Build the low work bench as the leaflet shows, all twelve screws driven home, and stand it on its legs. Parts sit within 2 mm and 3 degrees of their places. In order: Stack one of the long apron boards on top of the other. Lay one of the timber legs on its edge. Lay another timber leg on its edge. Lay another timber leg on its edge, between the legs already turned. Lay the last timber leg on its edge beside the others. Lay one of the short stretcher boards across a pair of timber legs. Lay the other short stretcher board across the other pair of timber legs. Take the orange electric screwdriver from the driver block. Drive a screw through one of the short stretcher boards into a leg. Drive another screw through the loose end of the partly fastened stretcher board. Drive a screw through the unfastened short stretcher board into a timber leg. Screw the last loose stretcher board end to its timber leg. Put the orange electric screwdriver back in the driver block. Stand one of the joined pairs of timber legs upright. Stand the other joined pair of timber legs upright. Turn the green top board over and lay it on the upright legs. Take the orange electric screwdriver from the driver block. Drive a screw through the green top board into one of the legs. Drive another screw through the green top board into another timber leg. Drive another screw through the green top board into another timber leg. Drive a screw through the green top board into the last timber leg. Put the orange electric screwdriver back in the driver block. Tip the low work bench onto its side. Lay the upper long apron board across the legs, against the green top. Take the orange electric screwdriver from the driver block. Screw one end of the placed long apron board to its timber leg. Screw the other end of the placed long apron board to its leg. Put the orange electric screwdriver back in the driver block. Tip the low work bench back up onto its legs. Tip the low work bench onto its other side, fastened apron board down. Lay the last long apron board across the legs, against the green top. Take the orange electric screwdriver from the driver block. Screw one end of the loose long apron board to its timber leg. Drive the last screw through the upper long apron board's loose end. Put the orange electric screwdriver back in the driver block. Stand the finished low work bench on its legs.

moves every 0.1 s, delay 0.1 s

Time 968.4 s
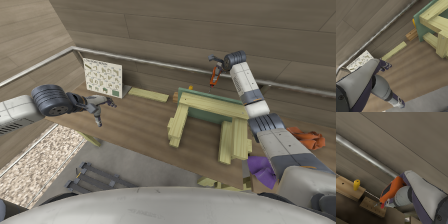C552 R573605408492599513525489596037t511517628i520569629m496569635r490543556l478542551e590589301 L426605329499600500476499403096t515512623i521394624m504393625r487393621l472396602e359551248 E500552

R486441487501480499500
R485441486501480500500
R484443485501481500500
R480448484501481499500
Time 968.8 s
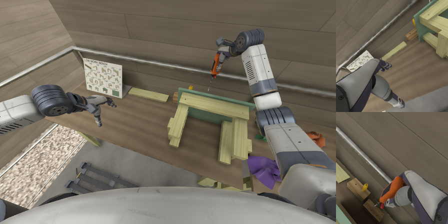C552 R567582402490599513498487599037t511517628i520569629m496569635r490543556l478542551e593580304 L426605329499600500476499403096t515512623i521394624m504393625r487393621l472396602e359551248 E500552

R476454483501481499500
R469464478501481499500
R465477474501481498500
R459490469501481498500
